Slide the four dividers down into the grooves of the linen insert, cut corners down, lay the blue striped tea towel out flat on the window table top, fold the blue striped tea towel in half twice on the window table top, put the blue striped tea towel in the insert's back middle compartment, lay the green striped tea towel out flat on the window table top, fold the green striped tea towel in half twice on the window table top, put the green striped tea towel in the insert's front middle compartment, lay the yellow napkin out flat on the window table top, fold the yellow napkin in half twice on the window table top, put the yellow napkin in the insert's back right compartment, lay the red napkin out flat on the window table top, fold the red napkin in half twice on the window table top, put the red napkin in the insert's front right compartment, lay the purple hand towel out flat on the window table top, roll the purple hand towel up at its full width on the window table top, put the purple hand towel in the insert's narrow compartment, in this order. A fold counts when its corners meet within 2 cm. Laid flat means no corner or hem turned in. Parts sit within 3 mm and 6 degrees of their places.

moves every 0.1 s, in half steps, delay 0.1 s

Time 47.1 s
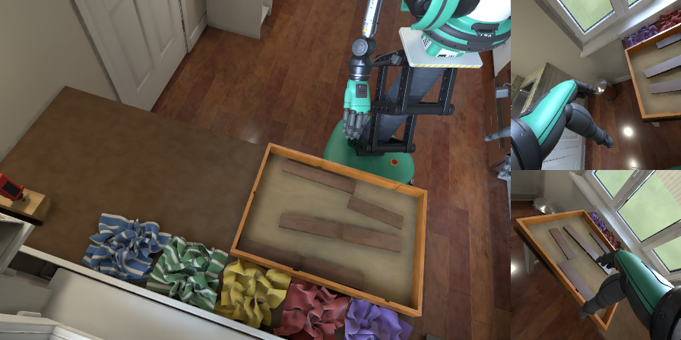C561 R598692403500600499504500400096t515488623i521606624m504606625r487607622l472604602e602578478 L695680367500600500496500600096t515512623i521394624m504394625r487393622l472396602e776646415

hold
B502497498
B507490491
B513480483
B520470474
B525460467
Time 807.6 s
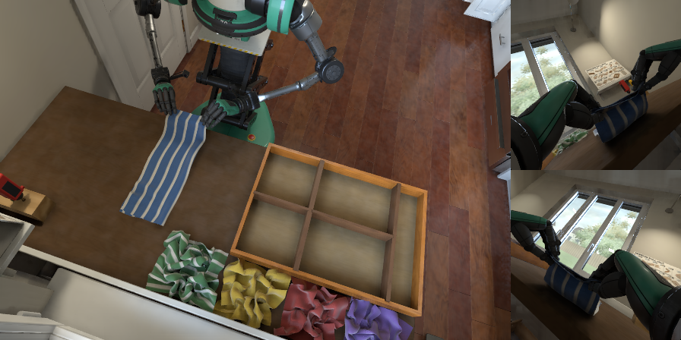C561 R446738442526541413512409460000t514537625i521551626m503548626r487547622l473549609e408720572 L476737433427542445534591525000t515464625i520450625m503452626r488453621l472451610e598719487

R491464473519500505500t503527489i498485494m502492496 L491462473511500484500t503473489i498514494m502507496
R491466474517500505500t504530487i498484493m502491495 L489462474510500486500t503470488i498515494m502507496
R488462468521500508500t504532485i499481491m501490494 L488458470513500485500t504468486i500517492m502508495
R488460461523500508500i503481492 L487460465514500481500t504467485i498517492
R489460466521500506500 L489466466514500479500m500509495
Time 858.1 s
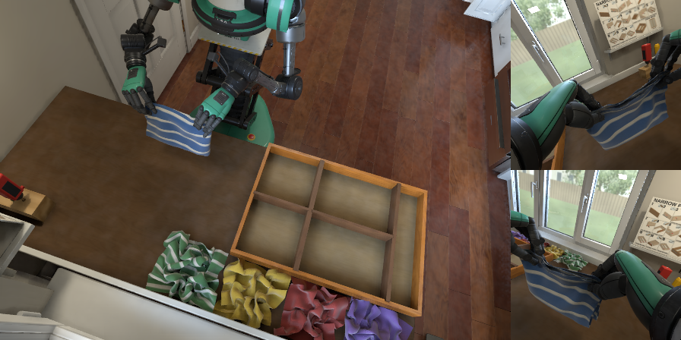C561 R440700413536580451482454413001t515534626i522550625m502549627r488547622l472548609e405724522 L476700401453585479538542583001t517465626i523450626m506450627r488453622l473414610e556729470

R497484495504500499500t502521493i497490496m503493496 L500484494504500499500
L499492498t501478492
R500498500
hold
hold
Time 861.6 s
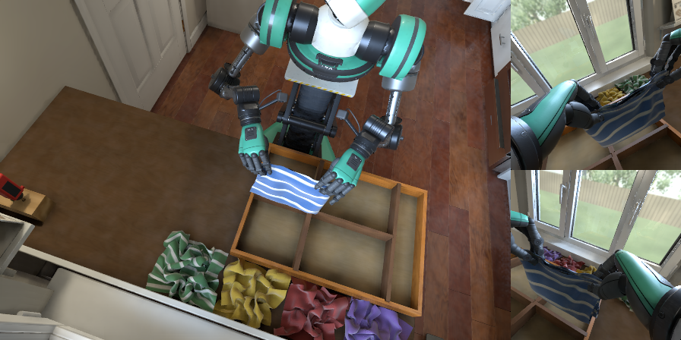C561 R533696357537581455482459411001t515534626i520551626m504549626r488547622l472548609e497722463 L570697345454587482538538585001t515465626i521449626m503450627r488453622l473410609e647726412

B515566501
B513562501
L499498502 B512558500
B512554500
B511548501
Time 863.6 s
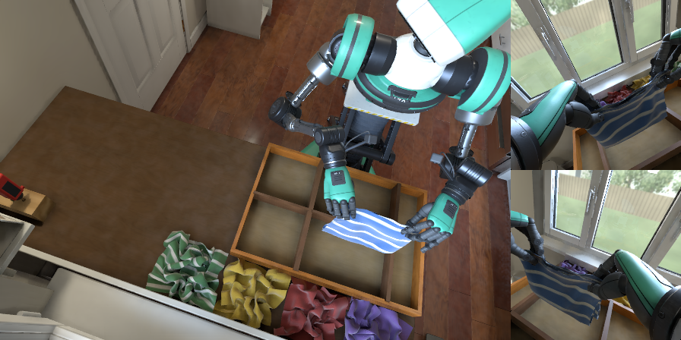C561 R586696326537581455483459411001t515534626i520551626m504549626r488547622l472548609e550722432 L623697315454587481537538585001t515465626i521449626m503450627r488453622l473410609e700726381

hold
R497502495499500502500 L498502493
R495504488501500504500 L493506488499502498500
R491506479500500506500 L489508480497502497500
R489508472502500507500 L487510473497502497500
R486514467502500509500 L485512467495504496500
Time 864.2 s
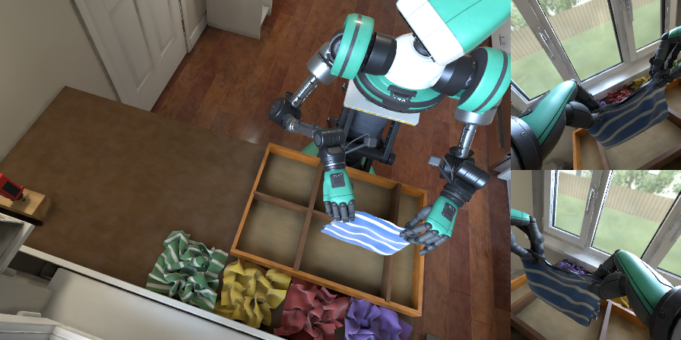C561 R585697324535582455484458411001t515534626i520551626m504549626r488547622l472548609e550721430 L622698313455587481538538584001t515465626i521449626m503450627r488453622l473410609e700726381

R483514464501500511500 L481514464495504495500
R481516464501500511500t502523492i500488495m501492496 L480514461495504495500t502476492i499513495
R479514463501500511500 L478514460495504495500t501478492i499512495
R482514462501500513500 L478514460495504495500t502475491i499514495m502509496
R484512462501500513500t501521493i499489496m500493497 L480514461495504496500t502471489i499515494m502510495
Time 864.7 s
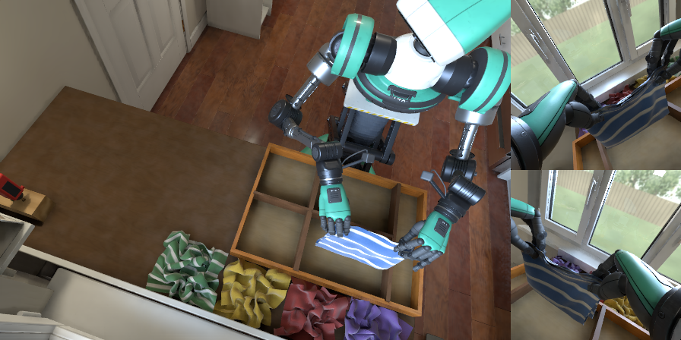C561 R580702315528586457488459410001t515534626i521551626m504550627r488547622l472548609e550718425 L617702303458588479543539581001t515465626i521449626m503450627r488453622l473410609e697723376

R484512462501502511500 L482514462495504496500t503468487i498516493m501511494l500501500
R484514462501502511500 L481512464493504496500t502465484i495517492
R485510467501500511500 L483510466495502495500t502462482i493517492m501513493l500501500
R487508471500500508500t501523492i497489496m502492496 L485508471497502497500t504461481i497520490l500502501
R489506480500500506500t502527490i497487494m502491495 L489506480497502497500i498521490
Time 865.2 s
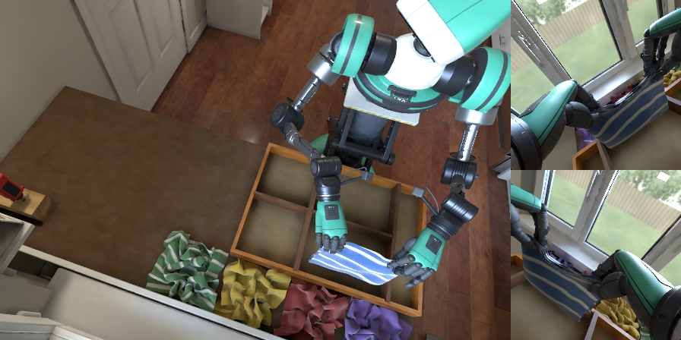C561 R576705305519589458492459409001t516534626i523550626m503550627r488547622l472548609e550715419 L612705293461589477548540578000t515465626i521449626m504450627r488453622l473411609e693719372

R493504488t501522493i498490496m501493496 L493506488t502464484i497519492m496512494l500501500e507490490
R497502495 Lt501472489i498514494m496509495l500498499
Lt500478493i498511496m499508496
Lt501477492
hold
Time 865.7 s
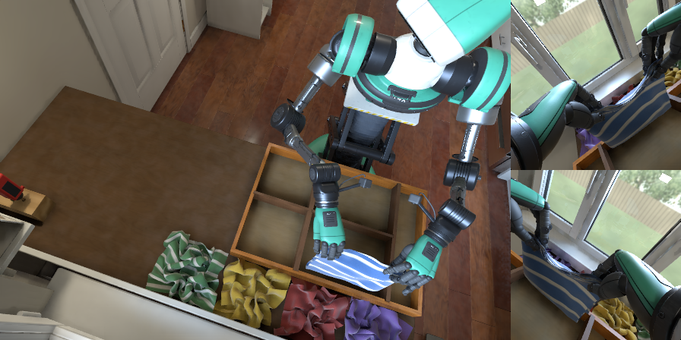C561 R574707302516589458493459409001t516534626i522551626m503550627r488547622l472548609e551713417 L610707290463590476549541577001t517465626i524450626m504450627r488453622l473414610e694717370

R500498500
hold
hold
hold
hold
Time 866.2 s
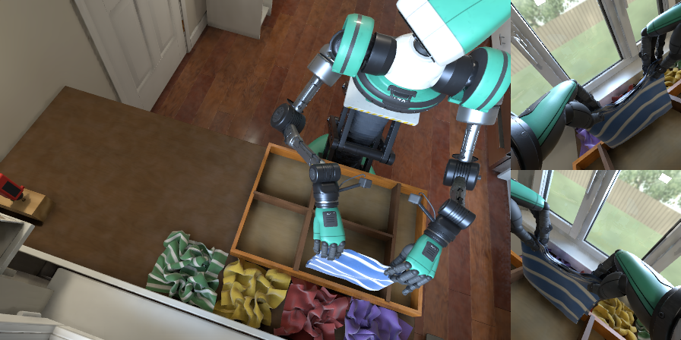C561 R574706302516589458493459409001t516534626i522551626m503550627r488547622l472548609e551713417 L610707290462590476549541577001t516465626i521449626m504450627r488453622l473414610e694717370

hold
hold
hold
hold
hold
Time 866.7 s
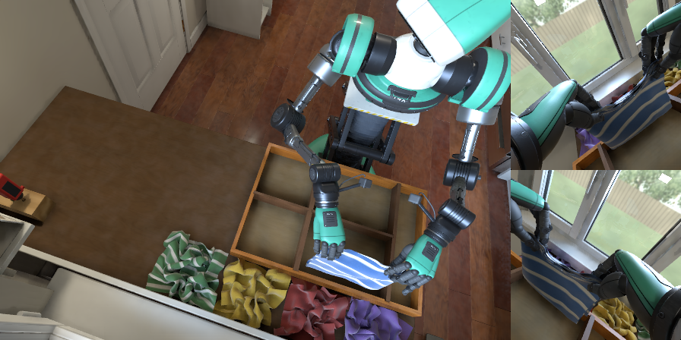C561 R574706302516589458493459409001t516534626i522551626m503550627r488547622l472548609e551713417 L610707290462590476549541577001t516465626i521449626m504450627r488453622l473414610e694717370

R500506500 L500504500
R502514501 L502512501
R502524501 L502522501498500499500
R503530503499500502500 L502528499
R503536503 L504534501
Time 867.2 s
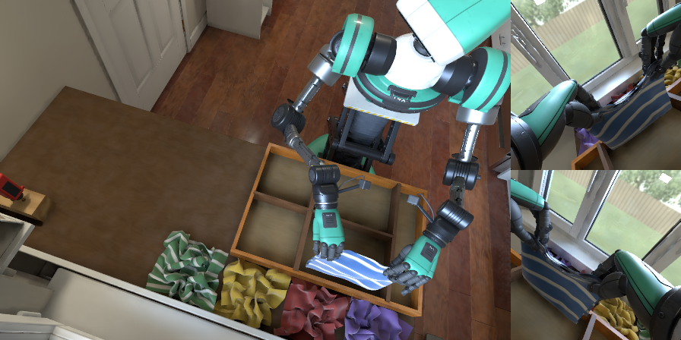C561 R574709301516589458493459409001t516534626i522551626m503550627r488547622l472548609e551714418 L610709290462590476549541577001t516465626i521449626m504450627r488453622l473414610e694718371

R505538504 L505538504
R504540507 L506538510
R505538512 L504538514
R505536518 L505536518
R505536520 L505536520
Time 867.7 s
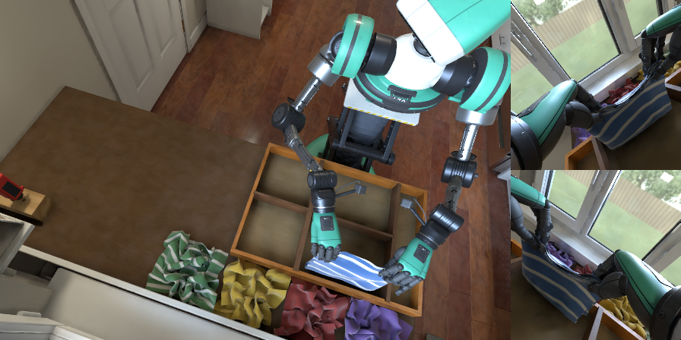C561 R575719303516589458493459409001t516534626i522551626m503550627r488547622l472548609e552718422 L611719291463590476549541577001t516465626i521449626m504450627r488453622l473413610e697722375

R504536522 L507536521
R506534523 L507536519
R506534523 L507534519
R507534521 L507534521
R506534523502500499500 L508532523
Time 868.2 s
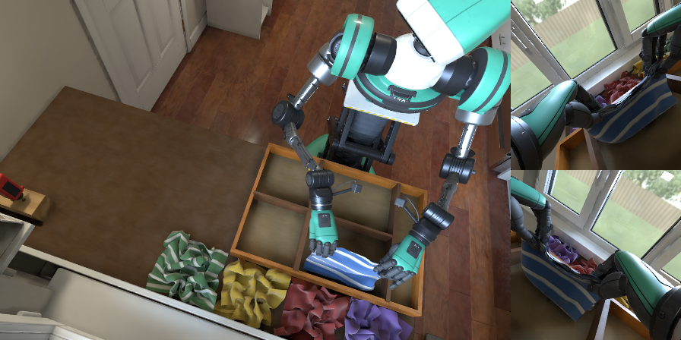C561 R577729309515589458493458409001t516534626i522551626m503550627r488547622l472548609e553723431 L613729297463589476549542577001t516465626i521449626m504450627r488453622l472413610e701727383

R507532525504500499500 L510532524502500499500
R509528526506500500500 L509530526505500497500
R511528526508500500500 L507530525507500496500
R511528528508500500500 L509526527507500496500
R511528528508500500500 L511524526507500496500
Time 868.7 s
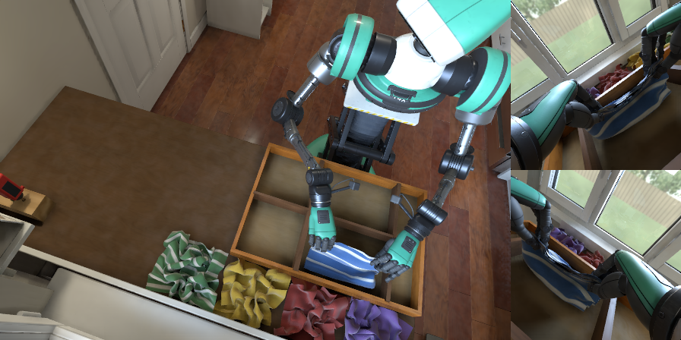C561 R579737315516591461493462408001t516534626i522551626m503550627r488547622l472548609e553725435 L615737302464591478550539578001t516465626i521449626m504450627r488453622l472413610e703729387

R509522526508500500500 L510522524507500496500
R507520521506500500500 L507518519505500495500
R502514515504500499500 L506514516
R501510511504500499500 L503510511503500497500
L503504505
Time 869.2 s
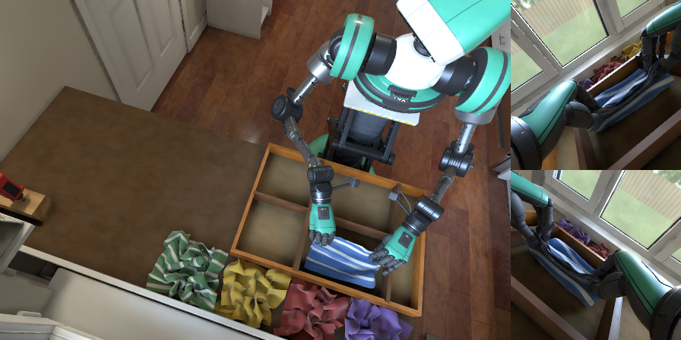C561 R581743321516593467493468406001t516534626i522551626m503550627r488547622l472548609e553727440 L617742309467593483551533580001t516465626i521449626m505450627r488453622l472413610e706731391

R499502502
hold
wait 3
R499500502 L499500502
R499502504 L499502504
R501504504 L501504504
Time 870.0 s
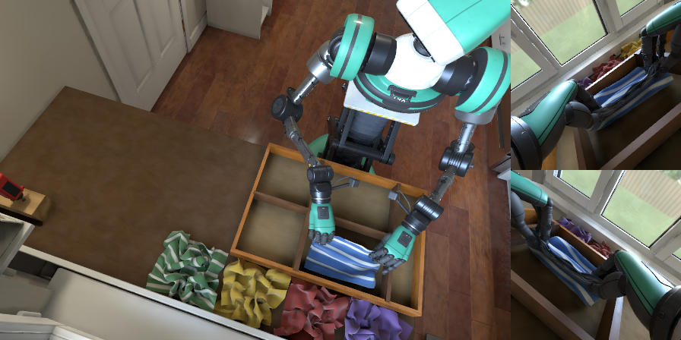C561 R581744322516593468493469405001t516534626i522551626m503550627r488547622l472548609e553727440 L618743309468593484551532580001t516465626i521449626m505450627r488453622l472412610e706731391

R501504504502500501500 L503504505502500501500
R502504507 L502504507502500499500
R502504509502500501500 L502504509
R502506509502500499500 L502506509502502499500
R502506509502500499500 L504506509
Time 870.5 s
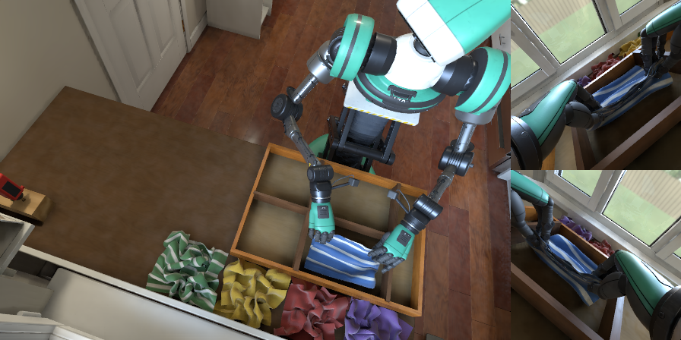C561 R581745323516594469493470405001t516534626i522551626m503550627r488547622l472548609e553727441 L618744310468594485551531580001t516465626i521449626m505450627r488453622l472412610e706731392

R504504507 L504506509502500499500
R504504507502500501500 L502506509
R504504507504500501500 L502506509502500499500
R504506507 L502506509
R504506507502500499500 L504504509502500499500
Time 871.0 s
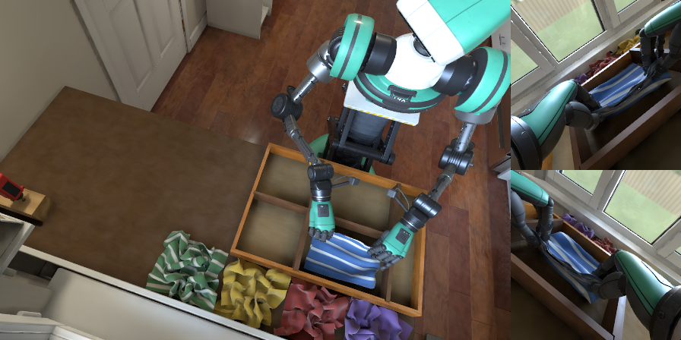C561 R582746325516594471493472404001t516534626i522551626m503550627r488547622l472548609e553727442 L618746313469594487552529581001t516465626i521449626m505450627r488453622l472412610e707732393

R504506507 L502504509
R502506509502500501500 L502506509502500499500
R504508509502500501500 L501508511
R504506509 L504506509502500499500
R504504509502500499500 L504506509
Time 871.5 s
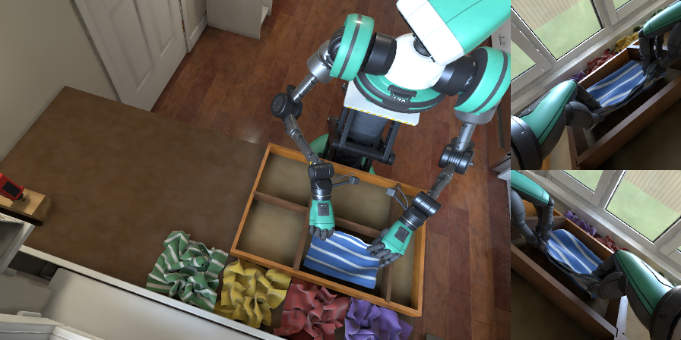C561 R583748327516595473492474404001t516534626i522551626m503550627r488547622l472548609e553728444 L619747315470595488552527581001t516465626i521449626m505450627r488453622l472412610e708732394

R502504507 L502504507502500499500
R502504507502500501500 L500504506
R501504504 L501502504
R501502504502500501500 L501502504
hold
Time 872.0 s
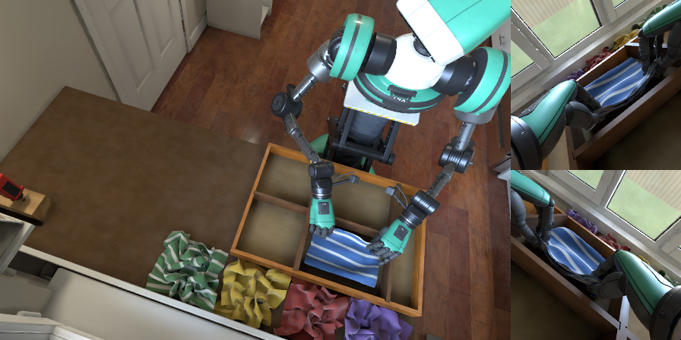C561 R584749329517595474492475404001t516534626i522551626m503550627r488547622l472548609e553728445 L619749317471595490552525581001t516465626i521449626m505450627r488453622l472412610e708733395

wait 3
R500500500
R499502498 L501502498
R498504493 L499504496501500498500
R498504491500498500500 L498504493
R496504491 L498504491
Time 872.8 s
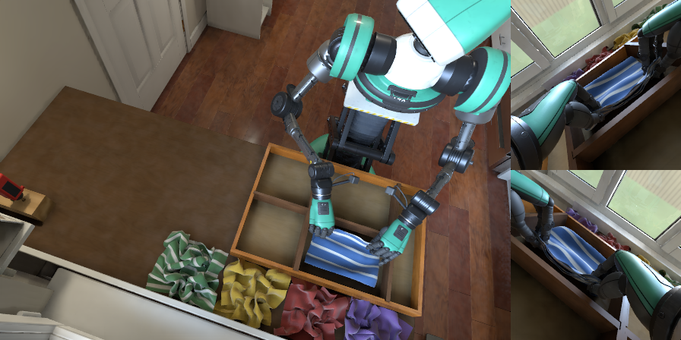C561 R583750329517595474492475403001t516534626i522551626m503550627r488547622l472548609e554728445 L619749317471595490552525581001t516465626i521449626m505450627r488453622l472412610e708733395

R497504489t501525491i498487495m502492496 L498506491
R497504489t502528489i497485494m502491495 L498504491
R498504491t502531487i497484493m501490495
R500500500t503534485i498482492m500489494 L500500500
R499502502t504536483i502480491m501488494
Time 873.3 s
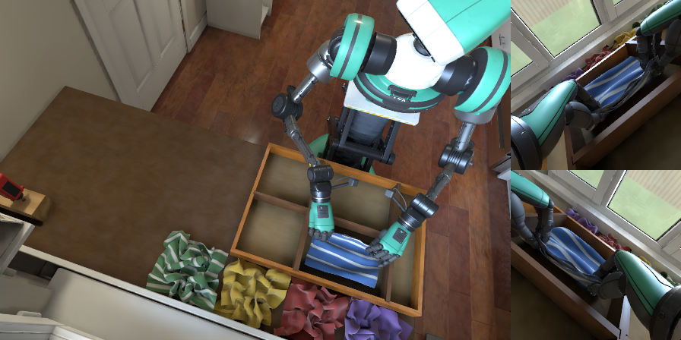C561 R583750326517595474493475403001t515535626i517551626m504550626r488547622l472548609e554728442 L619750315471595490553525581001t516465626i521449626m505450627r488453622l472412610e707732394

hold
Rm503489494 L501500498
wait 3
R499504502t503531486i499484493m503492495r499503500l500503500 Lt501481494i500509497m500505497r499497500
Rt501514494i501500499m502504498r499509501l499508501 Lt500494497i500497500m499493499r499489500l500506501
Rt499495499i499513500m501513500r499517501l499518501 Lt499506498i500485500m499485499r499480501l500513501
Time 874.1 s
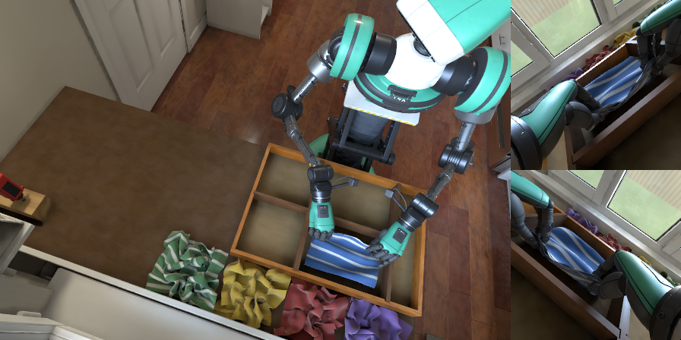C561 R583750327517595474493475403000t516535626i522551626m502550626r488548621l472549609e554728443 L619750315471595490552525582001t516465626i521449626m504450627r488452622l472412610e707732394

Rt498488499i498516500m501514499r500521501l500520500 Lt499510499i499483501m500484499r500484500l501512500
Rt498485500i498515499m501513499r501513500l501513499 Lt499512499i500484499m500488499r501493500l502512498
Rt499491500i500508499m501509499r501506499l501506499 Lt500507500i500492499r501494499l500501499
Rm500505500 Lt500502500i500498499l500501499
Rt500500501i501500500
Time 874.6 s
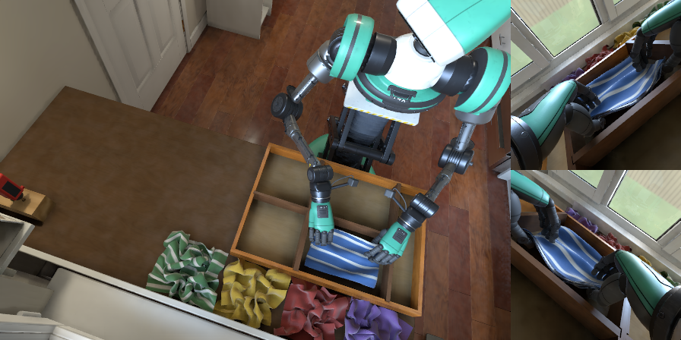C561 R583751327517595475493475403031t515524624i521570625m504569625r488569622l472571609e554728443 L619750315471595490552525582030t515476624i521430626m504431625r488432622l473428610e707732394

Rt500501500i500499500
Rt500501500
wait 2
R500496500 L502496501
R502492501 L501490502
R501486502 L501484502
R500482506 L501478504500498500500
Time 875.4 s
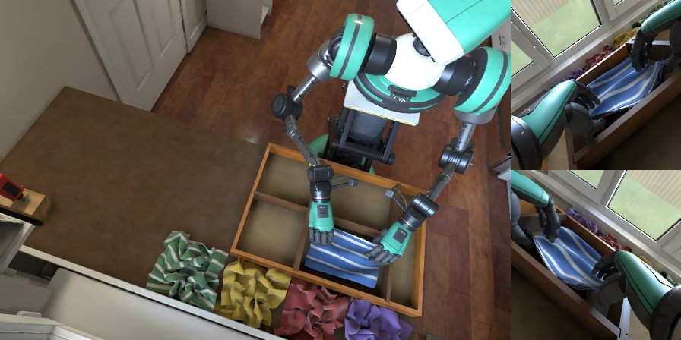C561 R583750327517595475493475403030t515524624i521569625m504570625r488570622l472571609e553728443 L619749315471595490552525582030t515476624i521431626m504431625r488430621l473429609e708732394

R498476508500502500500 L501472504
R498470506499502502500 L503468505499498498500
R498466506501502504500 L503466503497500495500
R496464505501502504500 L503468503497500495500
R498464506501500504500 L501468502497500497500
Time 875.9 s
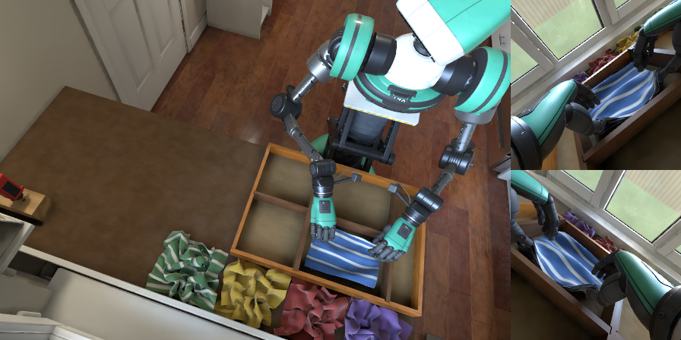C561 R583744328515595474492475403030t515524624i521569625m504570625r488570622l472571609e552727442 L620742316473596488552525582030t515476624i521431626m504431625r488430621l473429609e707732393

R501466504501500504500 L501468502497498497500
R500466506501500504500 L501468504497498495500
R498466506501502504500 L501466504
R496466505501502504500 L501464502499500496500
R499468504501502504500 L501464502497500495500
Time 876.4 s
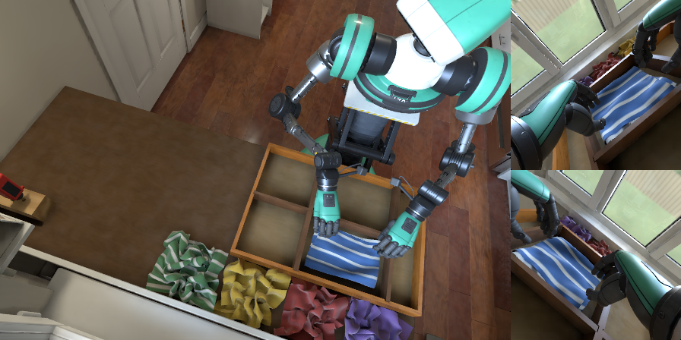C561 R582735330511596475492475403030t515524624i521569625m504570625r488570622l472571609e551725440 L620734317476596486552525582030t515476624i521431626m504431625r488430621l473429609e706731390

R499470504501500504500 L501470504
R499474504499500504500 L501474504499498498500
R497480503499500504500 L501480502499498498500
R498486501 L502484501
R498492501 L502490501
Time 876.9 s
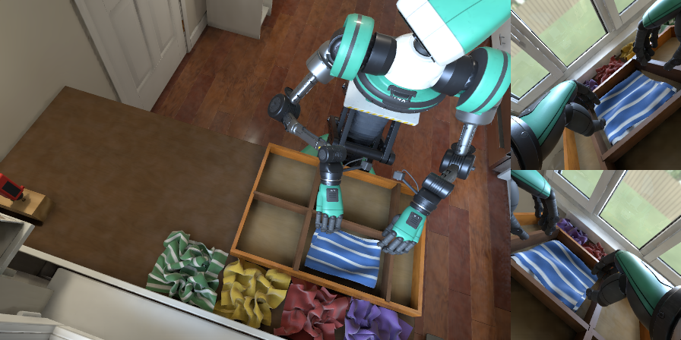C561 R581728331507596474493475403030t515524624i521569625m504570625r488570622l472571609e550724438 L621727318479597484552525582030t515476624i521431626m504431625r488430621l473429609e704729387

hold
L500498500
R502500501
hold
L500500500 B500498500
B501492500
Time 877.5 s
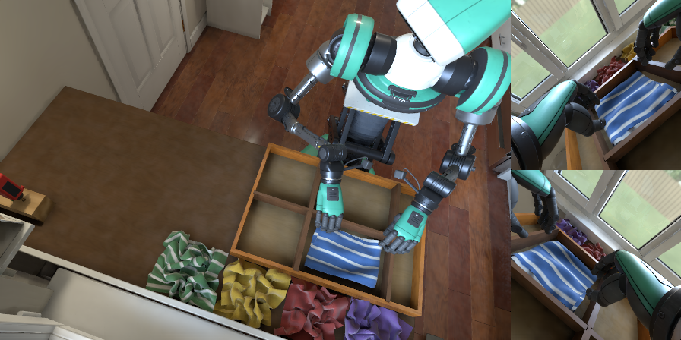C561 R581727331507596475493475403030t515524624i521569625m504570625r488570622l472571609e549724437 L621725317479597484552525582030t515476624i521431626m504431625r488430621l473429609e704729386

B502483500
B503475499
B504467499
B505459499
B506451499
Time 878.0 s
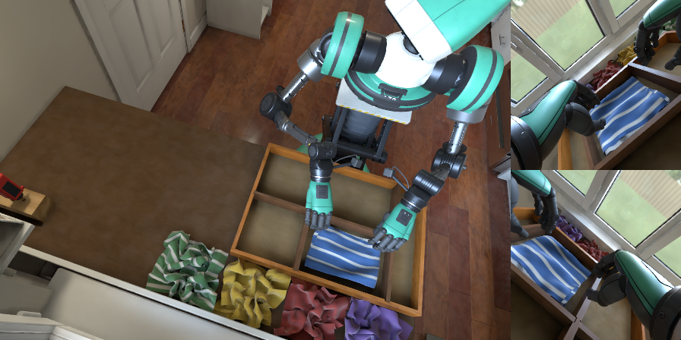C561 R572727333507596475492475403030t515524624i521569625m504570625r488570622l472571609e540724439 L611725319479597484552525582030t515476624i521431626m504431625r488430621l473429609e694729388

B507446499
B508440499
B508435499
B509431498
B509429498
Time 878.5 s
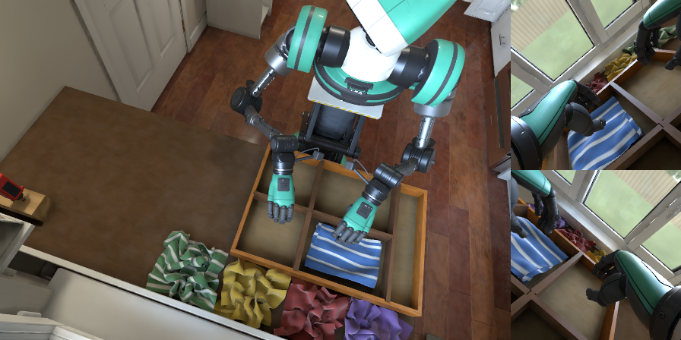C561 R543727338507596475492475403030t515524624i521569625m504570625r488570622l472571609e511724445 L582726325479597484552525582030t515476624i521431626m504431625r488430621l473429609e665729393

B509428498
B509427499
B509427499
B509429499
B509432498
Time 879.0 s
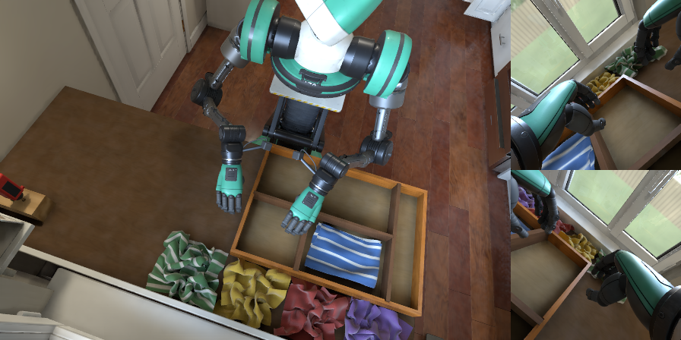C561 R505727346507596474492475404030t515524624i521569625m504570625r488570622l472571609e474724452 L544725332479597484553525581030t515476624i521431626m504431625r488430621l473429609e628729400

B508435498
B507439499
B507445499
B506451499
B505458499
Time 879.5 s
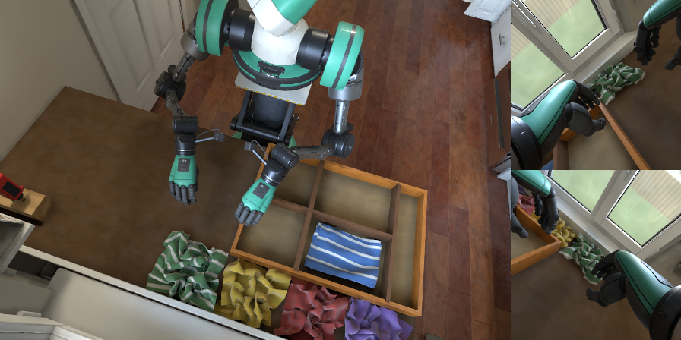C561 R471727352507596474491475404030t515524624i521569625m504570625r488570622l472571609e442724459 L511725338479597484553525581030t515476624i521431626m504431625r488430621l473429609e595729406

B504466499
B504475499
B503483500
B501491500
hold
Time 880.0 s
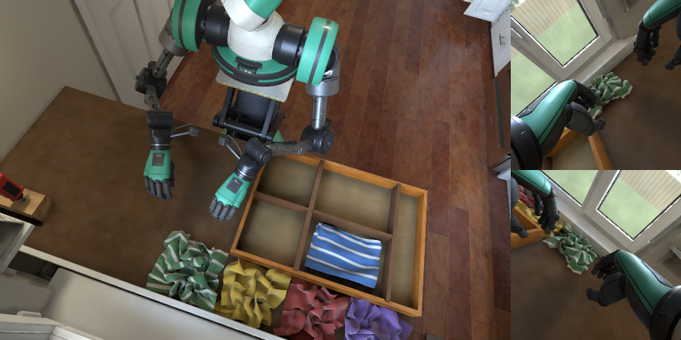C561 R455727356507596474491475404030t515524624i521569625m504570625r488570622l472571609e426724463 L494725342479597484553525581030t515476624i521431626m504431625r488430621l473429609e579729409

hold
hold
hold
hold
hold
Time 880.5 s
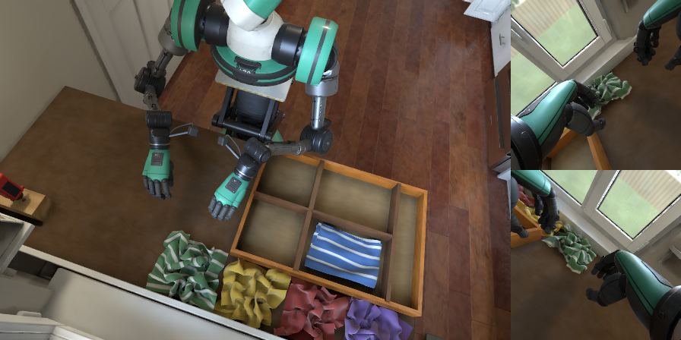C561 R455727356507596474491475404030t515524624i521569625m504570625r488570622l472571609e425724463 L494726342479597484553525581030t515476624i521431626m504431625r488430621l473429609e578729409

hold
R498500493t500496500i500505500m500504500r500505500l500505500 L501500488501500498500t500503500i500497500m500496500r500497500l500496500
R494504484501498502500t500490500i500510500m500510500r500510500l500510500 L501504475501498496500t500509500i500491500m500491500r500491500l500491500
R489506474503496505500 L501506459502496494500t500509500i500491500m500491500r500491500l500491500
R486506467503494505500l500505500 L502508451502496494500
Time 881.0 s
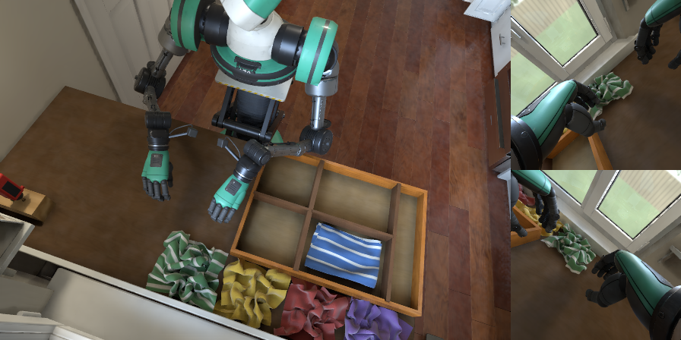C561 R454727354506597475491475403039t515520624i521574625m504574625r488575622l472577610e425723462 L494726339481597485553524581037t515479625i521427626m504426625r488426622l473424609e578728407

R487506465501494504500 L503508445502496494500t500503500
R489506466501494504500 L503508445502496494500
R489508466501494504500 L501508444502496492500
R487506465501494504500 L499508446502496492500
R486506467503494505500 L499508446502496494500
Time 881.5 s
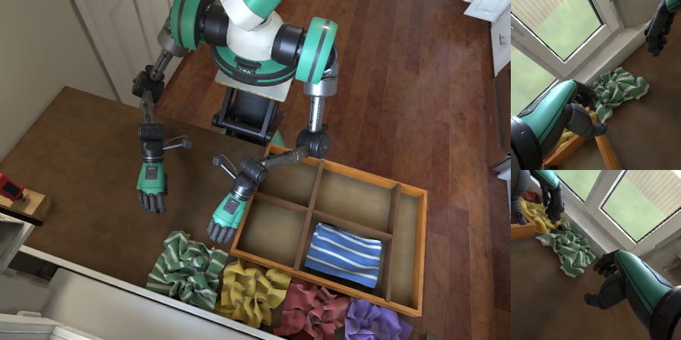C561 R451729346503597477498477403050t515514624i521579625m504580625r488580622l472582610e425721455 L495728325487598486552519584049t515486625i521421626m504421625r488420621l473419609e573723400

R486506469503494505500 L503508447502496494500
R488504476501496504500 L502506457
R492502483 L502504471499498496500
R496500493499498502500 L500502485
hold
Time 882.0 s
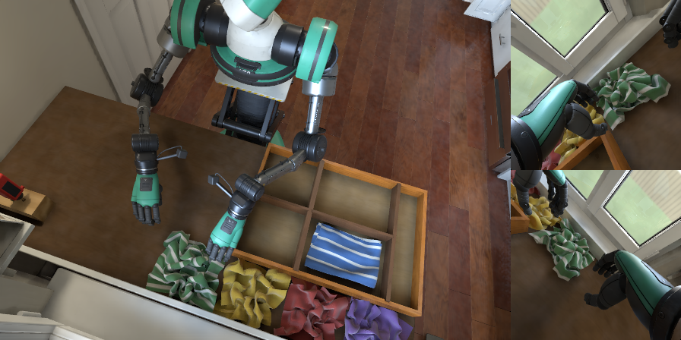C561 R448731339501598479503479402050t515514624i521579625m504580625r488580622l472582610e426718449 L495731314492599488550514585049t515486625i521421626m504421625r488420621l473419609e568718394

hold
hold
R503504497502500501500t500507500i500495500m500495500r500495500l501496500 L500502500502500501500t500498500i500501500r500504500l500503500
R509508492504498501500i500490500m500490500l501490500 L499506498502500499500t501491499i500504500m500502500
R513512489506494500500i500495500m500495500r500495500 L499510496503500497500t500497500i500502500r500502500l500501500
